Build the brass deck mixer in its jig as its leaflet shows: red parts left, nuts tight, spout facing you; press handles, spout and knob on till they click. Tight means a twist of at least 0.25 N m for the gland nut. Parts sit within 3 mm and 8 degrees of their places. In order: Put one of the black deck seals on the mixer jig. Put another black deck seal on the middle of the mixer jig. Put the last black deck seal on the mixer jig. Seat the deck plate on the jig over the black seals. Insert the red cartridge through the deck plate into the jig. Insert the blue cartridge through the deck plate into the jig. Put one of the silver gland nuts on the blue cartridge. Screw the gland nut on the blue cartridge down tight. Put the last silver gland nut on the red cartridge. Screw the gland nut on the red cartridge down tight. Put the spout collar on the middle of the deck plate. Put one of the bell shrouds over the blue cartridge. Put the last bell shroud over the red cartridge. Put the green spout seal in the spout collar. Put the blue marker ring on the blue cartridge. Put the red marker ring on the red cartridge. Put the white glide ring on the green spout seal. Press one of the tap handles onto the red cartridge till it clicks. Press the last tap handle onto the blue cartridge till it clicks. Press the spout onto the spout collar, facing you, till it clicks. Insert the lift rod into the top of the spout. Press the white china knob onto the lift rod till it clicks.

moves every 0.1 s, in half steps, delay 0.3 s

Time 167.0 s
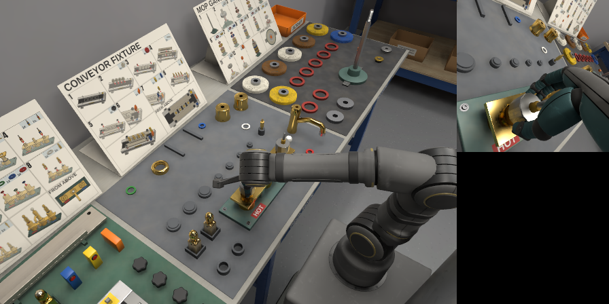C546 R511670388501600499487501599039t512514605i520566605m505566605e592612342

R500498504501346502500t501500500m500499500
R500500504501346502500t501500500
R498502505501346502500
R498502505499344503500e487496628
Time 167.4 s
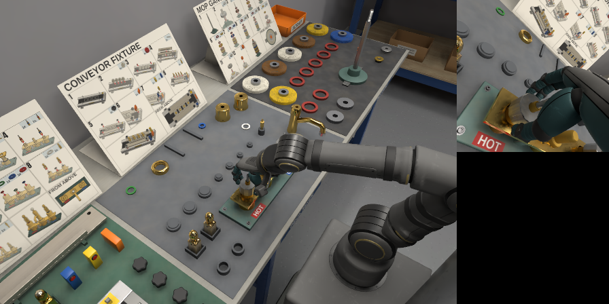C546 R511669388501600500418501558043t512512605i520567605m505567605e606614347

R498502505499344503500
R500502504498346501500
R499502503500350500500
R499500503501366502500t500504500i500496500m500496500e370480514
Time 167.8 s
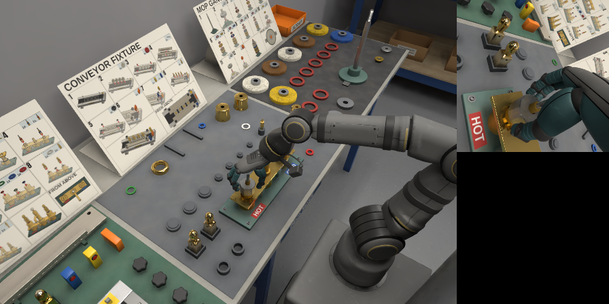C546 R511669388501600500402501479042t513512605i520567605m505567605e607614366

R499498503501400502500t500505500i500495500m500495500
R499496503499448503500t500505500i500495500m500495500
R499498503501508502500t500502500i500499500m500499500e515504508
R501498502500556500500t501517497i499493499m500493498e575512518
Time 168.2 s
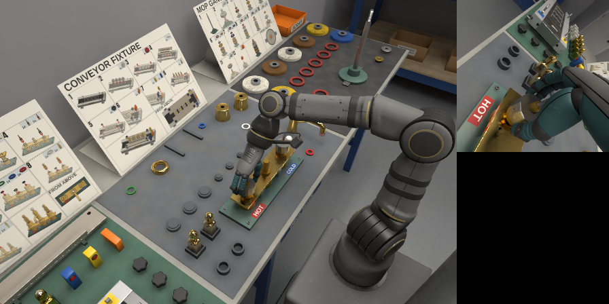C546 R511670388501600500442501418038t513514605i520564605m505564605e589611372

R501498502500594500500t502530491i498487497m500487495
R500496500501620502500t504533488i498485496m499485494
R500496500501638502500t504530490i498484496m499484495
R500496500501648502500t504526492i498486497m499486496
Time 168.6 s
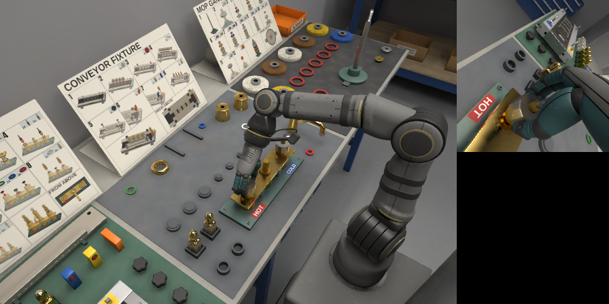C546 R511670388501600500431501428033t512517605i520562605m505563605e594612373

R498496501501652502500t503522494i499488498m500488497
R498496501501654502500t503518495i499490498m500490497
R498496501501654502500t502513497i499492499m501492498
R498498501501654502500t502510498i499494499m500493498
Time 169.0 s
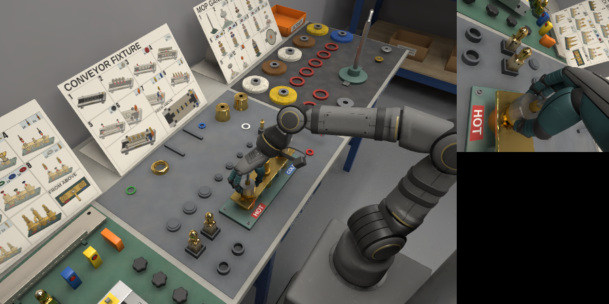C546 R511670388501600500400501495033t512517605i520562605m505563605e608614362

R498498501501656502500t502508499i499495499m500494499
R499498503502656499500t502507499m500495499
R499498503502656499500t502508499i499494499m500493498e402482484
R501498502502656499500t502511498i499493499m500492498
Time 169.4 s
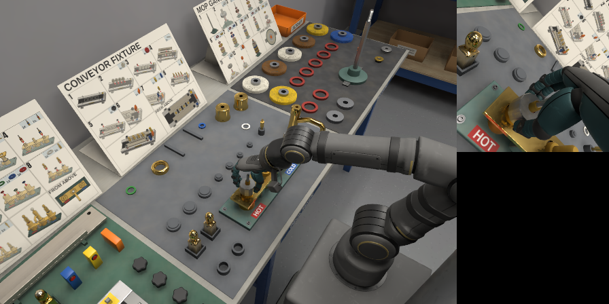C546 R511670388501600499428501570034t512517605i521563606m505563606e604614344

R501498502503642501500t501507499i499496500m500495499
R501496502503604501500t500501500i500499500m500499500
R501496502503546501500t500499500i500501500m500501500
R501498502500470500500t500499500i500502500m500502500
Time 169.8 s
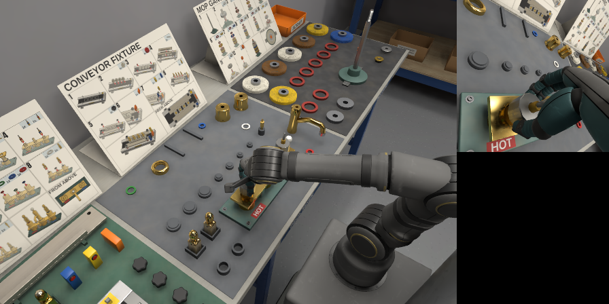C546 R511670388500600499502501600034t513516605i521563606m505563606e588611344

R500498500499408498500t500499500i500503500m500503500
R500498500500370500500t500498500i500503500m500504500
R501498502500352500500t500497500i500503500
R501498502501348502500i500501500
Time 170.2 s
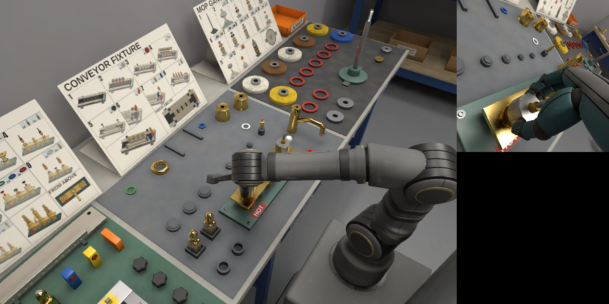C546 R511670388500600500507500600038t512514605i521565606m505565606e587611344

R499498503501346502500m500500499
R499498503501346502500
R500498504501346502500
R500500504501346502500t500501500
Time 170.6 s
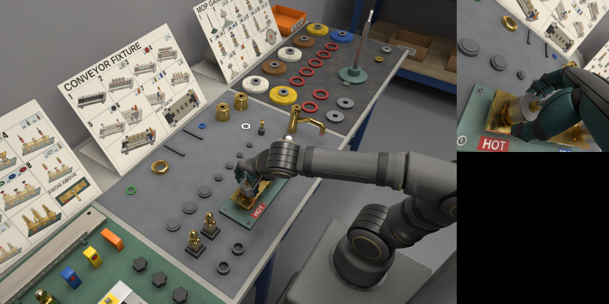C546 R511670388501600499433501575043t512512605i521567606m505568606e603614343

R500502504499346503500
R498502505498344501500i499500500e453490612
R498502505498344501500
R498502505498344501500
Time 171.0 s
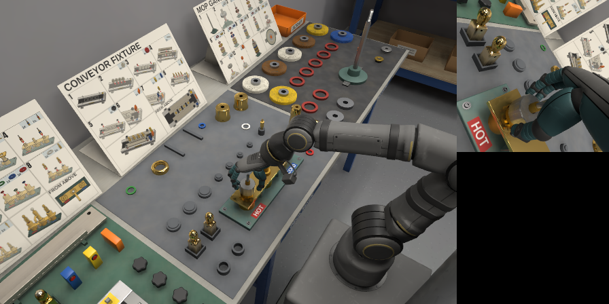C546 R511670388501600500400501502043t512512605i521567606m505567605e608614360

R499502503499360503500t500505500i500495500m500496501
R499498503500396504500m500490501
R498494501502436504500t500505500i500494500m500490500
Rt500500499i500494500m500499500
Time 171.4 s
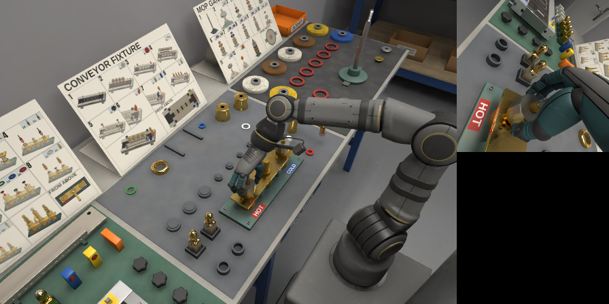C546 R511670388502600499431501428041t512513605i520566606m505567605e593611371

Rt501512498i500494499m500495498
Rt502527492i499488497m500488495
Rt504539485i498482494m499481492
Ri498481494
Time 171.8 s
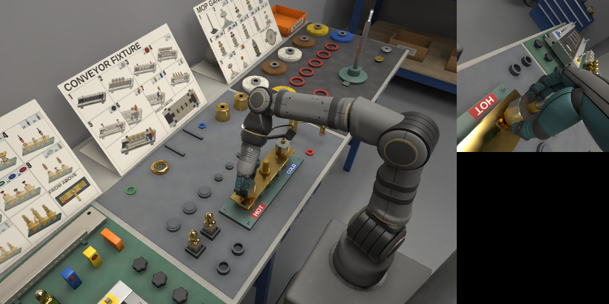C546 R511670388500600500454500411035t513514605i520562606m505562606e581610366

Rt504539484i497480494m499480492
R501500502500514500500t504538484
R501502502500548500500t504536485i497481494m500481492
R501500502500580500500t504534487i498482495m500483494
R501498502501592502500t503532489i498483495m500484494
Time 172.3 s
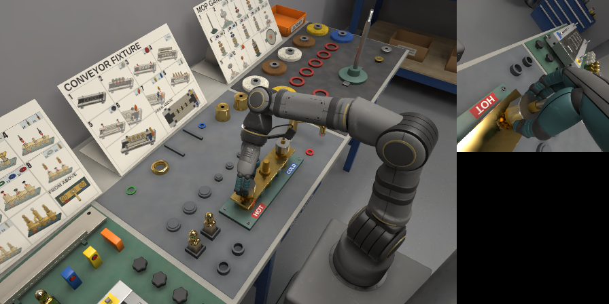C546 R511670388501600500453501412032t513517604i520561605m504561605e582610367

R501498502501584502500t503529491i498485496m500485495
R501498502501570502500t503527492m500486495
R499498503501562502500t503525493i499486497
R499498503500560500500i499487497m500487496
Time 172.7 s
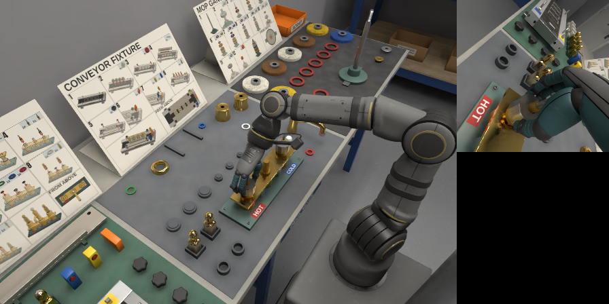C546 R511670388501600500421501438032t512517604i520561605m505561605e598612371

R499500503500558500500m500486495
R501500502498548501500t504528491i498486496
R501500502499538503500t505529491i498485496m500485495
R501500502501528502500t505530490m500484494
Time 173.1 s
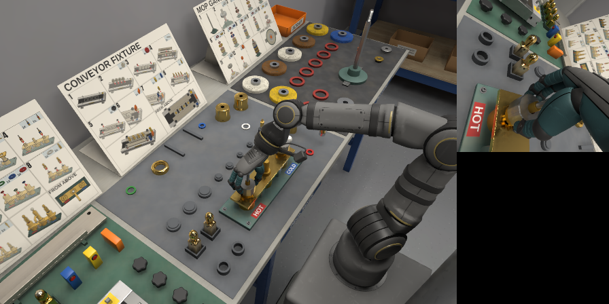C546 R511670388501600500406501467032t511516604i521561606m505562606e605613367

R499498503500522500500t507531490i497484496m499483494
R499498503500520500500
R499498503500520500500
R499500503500520500500t508530490m499484494
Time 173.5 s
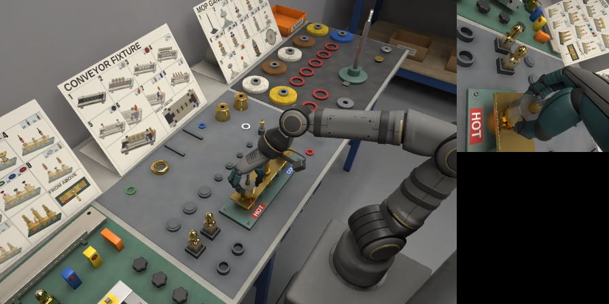C546 R511670388500600500401500485032t510517604i521560605m506562606e608614364

R499500503500520500500
R499500503500498500500
hold
hold
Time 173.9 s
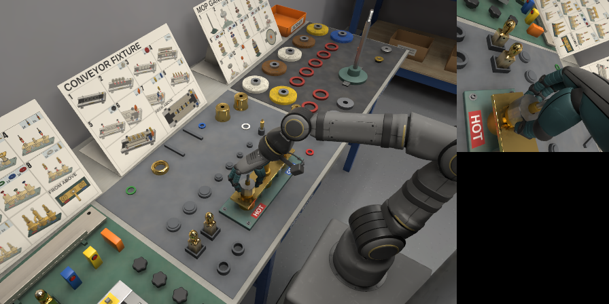C546 R511670388500600500400500495032t510516604i521560606m505562606e608614362

hold
hold
R501500502500518500500t508534487i497482494m500483493
R501500502500534500500t508538484i497480493m500480492
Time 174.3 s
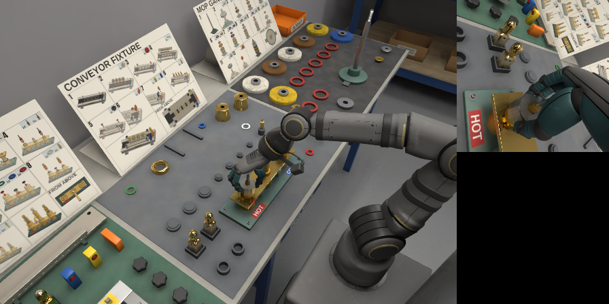C546 R511670388500600500400500491032t512516604i520561606m505561605e608614363

R501500502500548500500t508539484
R501500502500552500500
R499500503500540500500t510539484
hold
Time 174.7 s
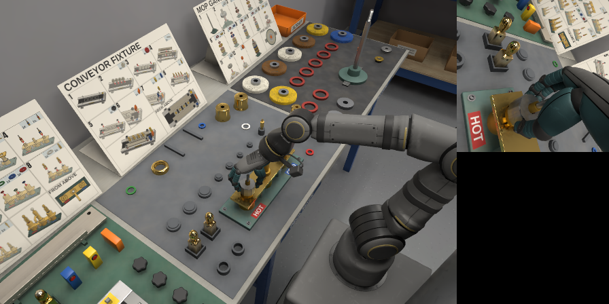C546 R511670388500600500400500503032t510517604i520560605m506562605e609614360

Rt513538484
hold
Rt514537485i497482494m498480492
hold
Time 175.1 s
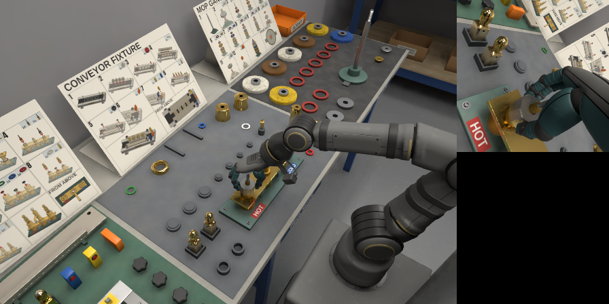C546 R511670388500600500402500520032t508517604i521560605m506562605e609614356

Rt512528491i497486496m499485495
Rt504510499i499495499m500495499
Rt499500500i500501500m501500500
Rt499499500i500501500m500501500
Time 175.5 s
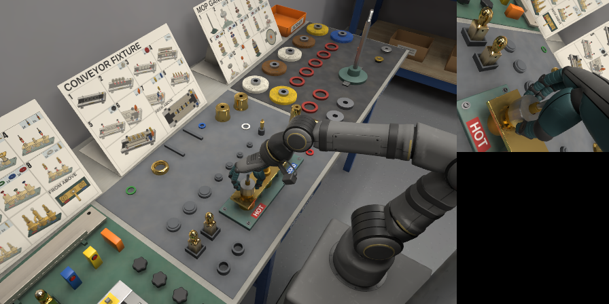C546 R511670388500600500402500520032t509516604i521560605m506562606e609614356

R501500502t500499500i499502500m500502500
Rt501498500i499502500m500502500
Rt501494500i499505500m500505500
Rt503492500i499510500m499508500
Rt504495500i499508500m499506499
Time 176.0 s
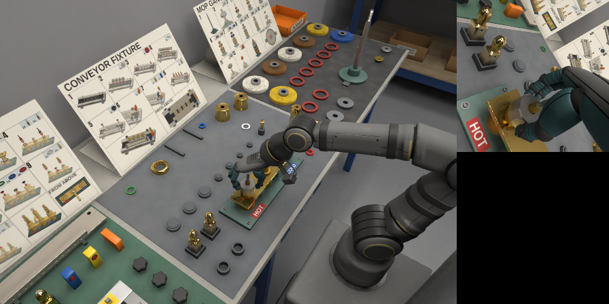C546 R511670388500600500402500521037t508514604i521563605m507565606e609614356

Ri499503500m499502499
Rt502501500i500499500
Rt501501500
Rt501501500m500499500
